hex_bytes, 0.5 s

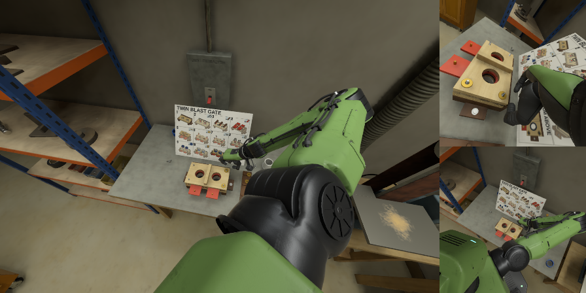R 50 662 395, 0 100 0, -91 0 42, 16, tips 17 25 106, 17 69 108, 7 43 74, -10 40 66. Base. Head -49 52. Camera 756, 0 78 62, 100 0 0

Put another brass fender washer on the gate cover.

6D45EF9867FE7EB7A1D2E800800800800800800800800800800800800800800800800800
